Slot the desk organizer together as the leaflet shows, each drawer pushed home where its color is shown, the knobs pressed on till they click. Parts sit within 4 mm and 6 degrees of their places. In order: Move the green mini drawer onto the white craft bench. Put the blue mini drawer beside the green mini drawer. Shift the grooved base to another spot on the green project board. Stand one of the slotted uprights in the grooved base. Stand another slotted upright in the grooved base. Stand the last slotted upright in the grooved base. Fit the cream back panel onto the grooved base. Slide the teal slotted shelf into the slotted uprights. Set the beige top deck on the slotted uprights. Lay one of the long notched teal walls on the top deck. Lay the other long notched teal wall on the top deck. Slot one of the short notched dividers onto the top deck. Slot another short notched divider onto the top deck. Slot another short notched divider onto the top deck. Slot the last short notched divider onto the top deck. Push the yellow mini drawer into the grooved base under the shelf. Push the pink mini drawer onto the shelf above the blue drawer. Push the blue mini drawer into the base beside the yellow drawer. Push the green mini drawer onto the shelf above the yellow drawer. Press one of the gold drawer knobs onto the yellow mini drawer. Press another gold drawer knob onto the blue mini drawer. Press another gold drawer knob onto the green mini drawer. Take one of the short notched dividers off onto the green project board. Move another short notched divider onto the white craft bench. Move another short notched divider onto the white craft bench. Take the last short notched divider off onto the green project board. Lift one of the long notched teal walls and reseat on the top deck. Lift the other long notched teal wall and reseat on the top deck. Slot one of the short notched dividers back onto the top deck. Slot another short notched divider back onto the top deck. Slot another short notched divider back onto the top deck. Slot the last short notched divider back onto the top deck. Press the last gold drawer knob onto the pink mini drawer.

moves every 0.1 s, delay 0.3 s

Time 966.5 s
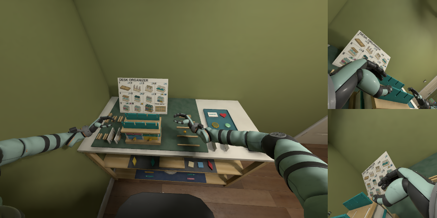C544 R518627361401500511511498599024t512521604i518557605m504558605e593584290 L424620350600500497497503400024t513479604i518443605m503442605e376571278

Re510508502 Le495505498
Re509509502 L500498499e495505498
Re507508502 Le496505499
R501499499e505506502 L501498499e498505499
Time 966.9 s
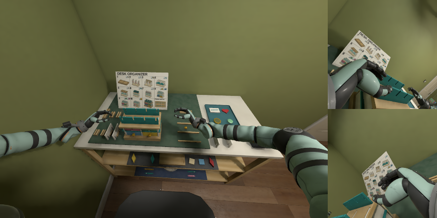C545 R517617359401500511511498599024t512521604i518557605m504558605e599578288 L424610348600500497497503400024t513479604i518443605m503442605e372563274

Re503505501 L501499499e499504500
R500499498500499500500 Le499503500
hold
hold
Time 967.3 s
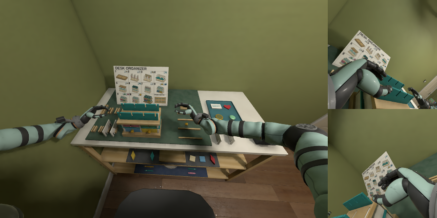C546 R517610356401500510510498599024t512521604i518557605m504558605e602574286 L424603345600500497497503400024t513479604i518443605m503442605e370558270

hold
hold
hold
hold
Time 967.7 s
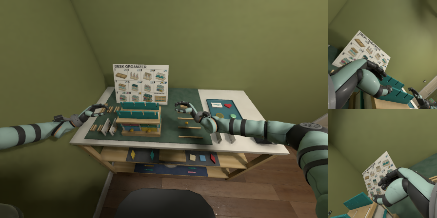C546 R517608356400500510510498600024t512521604i518557605m504558605e603573286 L424601345600500497497503400024t513479604i518443605m503442605e369556269

R502500500498501501500
R505501502493501503500
R511502506485502506500
R518504510477505509500
R524507513468508512500
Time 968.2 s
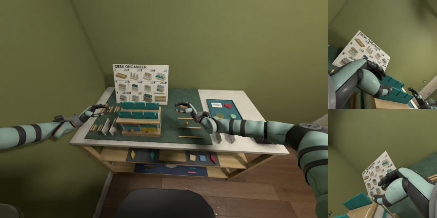C546 R518609356401499510510501599024t512521604i518557605m504558605e603573286 L424602345600499497497503400024t513479604i518443605m503442605e370557269

R530509515461511516500e507487498
R536511516455516521500e508485497
R543514515450521524500e510484495
R548516511447526527500e511483494
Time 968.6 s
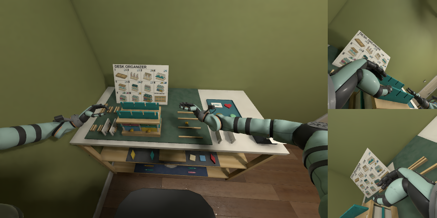C546 R526611362403488522515542589024t512521604i518557605m504558605e606571285 L424602345600499497497503400024t513479604i518443605m503442605e370557269

R551516506445531530500e511481493
R553517499444536532500e510480493
R552516491444541533500e510480492
R549513482445544532500e510481491
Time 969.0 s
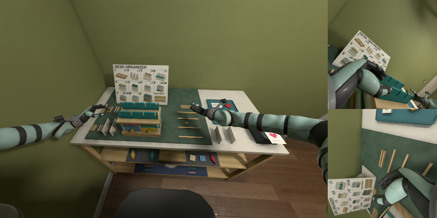C546 R546618369425485565506596528024t512521604i518557605m504558605e610564282 L424602345600499497497503400024t513479604i518443605m503442605e370557269

R543509474447545531500e510482490
R535504469449545529500e509483490
R527499466452544526500e507485491
R520494466456541523500e506487491
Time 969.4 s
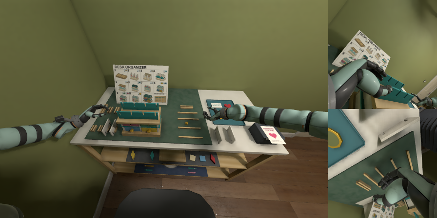C546 R570627364477529593450578463024t512521604i518557605m504558605e615556278 L424602345600499497497503400024t513479604i518443605m503442605e370557269

R514490468461536520500e505489492
R510489471466531516500e504492493
R506487477472525513500
R503489483479519510500
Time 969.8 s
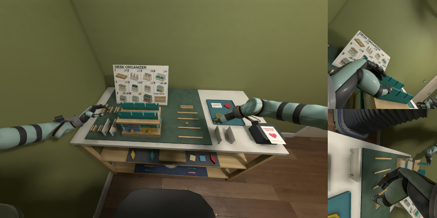C546 R581628350505577563409529472024t512521604i518557605m504558605e619548272 L424602345600499497497503400024t513479604i518443605m503442605e369557269

R501493488486512506500
R501495494493506503500
hold
hold
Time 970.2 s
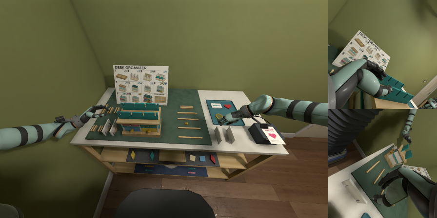C546 R583624338502598521400501506024t512521604i518557605m504558605e621545269 L424603345600499497497503400024t513479604i518443605m503442605e370558270

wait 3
R499499499
hold
R500499499
hold
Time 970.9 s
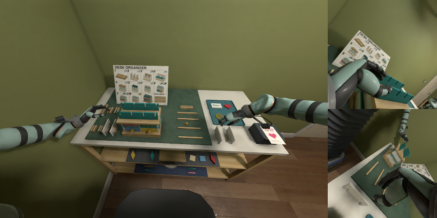C546 R584624337501599517400500509024t512521604i518557605m504558605e621545269 L424603345600500497497503400024t513479604i518443605m503442605e370558270

hold
L500498500
L499496505497497497500
L498493516491492493500
L495491528485486488500
L492490539479481481500
L488491546472477474500
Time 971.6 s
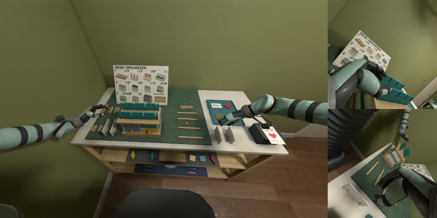C546 R583624337501599517400500509024t512521604i518557605m504558605e621545269 L423602347600498499499501400024t513479604i518442605m503442605e370558270

L486496549464475467500
L487502547458474459500
L493511539453475453500
L503519527448478448500
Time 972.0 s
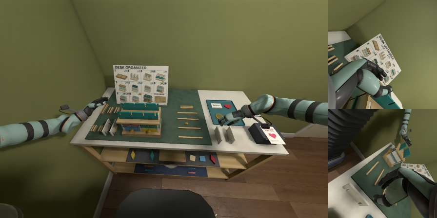C546 R583624337501599517400500509024t512521604i518557605m504558605e621545269 L420598364593475529520467408024t513479604i518442605m503442605e371559273

L515523514444480444500
L525522501443483444500
L527515488443485448500
L521508478443484455500e504491509
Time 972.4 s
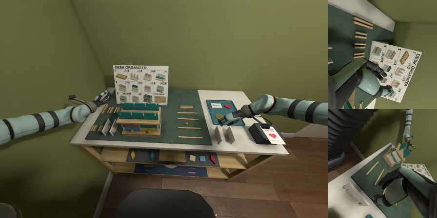C546 R583624337501599517400500509024t512521604i518557605m504558605e621545269 L416603383550466580499408461024t513479604i518442605m503442605e375560278

L508502472444482464500e502490505
L495498468446480473500e501488503
L486492466449478481500e500486501
L481491466453477488500e500488501
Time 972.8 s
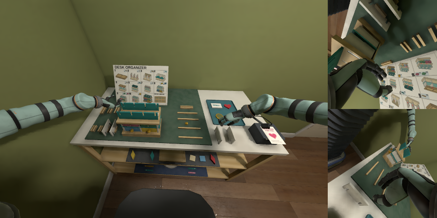C546 R583624337501599517400500509024t512521604i518557605m504558605e621544268 L426612379518523596430434529024t513479604i518442605m503442605e377557282

L480489470459478493500e500489500
L483488474466480496500e501491502
L487489480473484498500e501494501
L490490486481489499500e502496502
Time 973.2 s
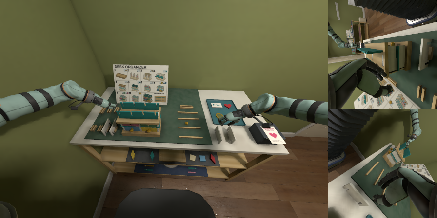C546 R583623337501599517400500509024t512521604i518557605m504558605e621544268 L421611363508581557406487531024t513479604i518442605m503442605e376551281

L494495491490493500500
hold
L499500498499500501500
hold
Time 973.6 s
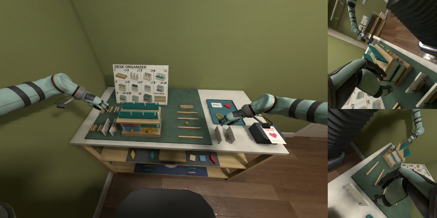C546 R583624337501599517400500509024t512521604i518557605m504558605e621544268 L415608354503598520400501510024t513479604i518442605m503442605e376548280

hold
hold
hold
L499499499
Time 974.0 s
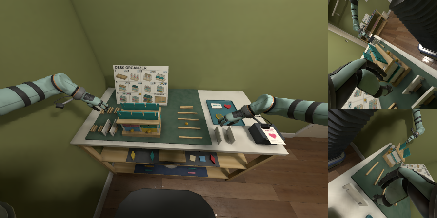C546 R583624337501599517400500509024t512521604i518557605m504558605e621545269 L415608353501598517400500507024t513479604i518442605m503442605e376548281

hold
hold
R500499499
R500501499 L500501499
R500502499 L500505499
